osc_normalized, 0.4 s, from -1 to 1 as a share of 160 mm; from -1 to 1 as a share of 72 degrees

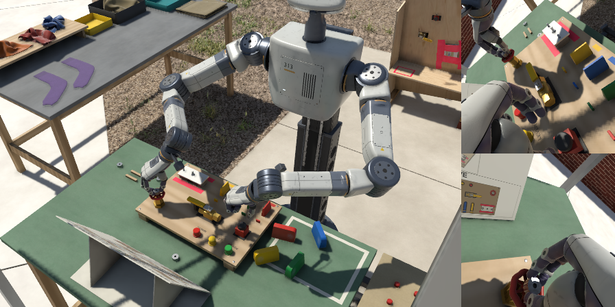R 606 -294 959, -1 0 -100, 76 -65 0, 14, tips 14 31 124, 24 60 126, 6 59 125, -10 43 56, -22 42 51. L 550 30 992, 0 -1 -100, 0 100 -1, 41, tips 15 -19 124, 24 -75 126, 7 -74 125, -10 -40 66, -22 -39 60. Base. Camera 1294 532 2013, -61 -44 -65, -57 82 -3

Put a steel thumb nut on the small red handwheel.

[-0.002, 0.001, 0.000, -0.002, -0.005, -0.308, 1.00, 0.006, 0.007, -0.002, 0.001, -0.006, -0.003, 0.000, 0.000, 0.000, 0.000, 0.000, 0.000, 0.000, 0.000, 0.000, 0.000, 0.000, 0.000, 0.000, 0.000, 0.000, 0.15, 0.000, 0.000, 0.000, 0.000, 0.000, 0.000, 0.000, 0.000, 0.000, 0.000, 0.000, 0.000, 0.000, 0.000, 0.000, 0.000, 0.000, 0.000]
